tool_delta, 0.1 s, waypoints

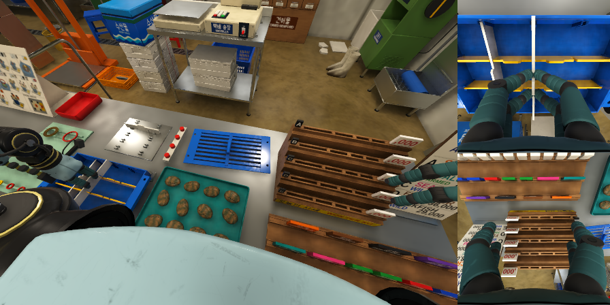R 359 260 71, 0 100 0, -97 0 25, 112, tips 19 -66 131, 19 66 131, -19 66 131, -19 -66 131. L -485 496 202, 1 100 -1, 96 -1 -26, 0, tips 19 7 130, 19 -8 131, -19 -8 131, -19 7 131. Base. Camera 572, 0 84 54, 100 0 0

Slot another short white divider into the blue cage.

R500500500500500500500t500500500i500500500m500500500r500500500 L500501511500500500500t500488494i500519490m500519490r500482491 B500500500
